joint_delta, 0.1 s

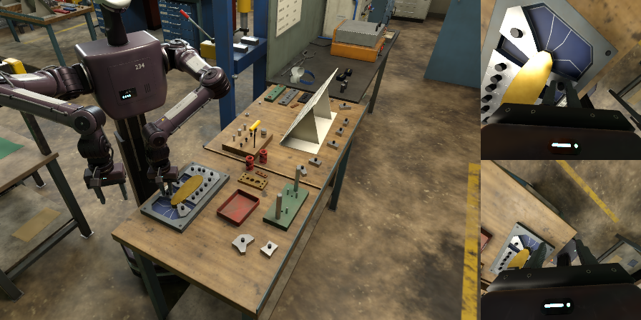R joints 125 45 -128 107 -72 20 -13, 476 -244 1081, 0 1 -100, -36 -93 -1, 59. L joints 89 3 -114 95 -66 -3 -32, 374 -40 906, 0 0 -100, -56 -83 0, 19. Torso joints 820. Base. Camera 1314 -316 1826, -64 43 -63, 57 82 -2

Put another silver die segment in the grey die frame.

L505502504503496504501508 B500500500
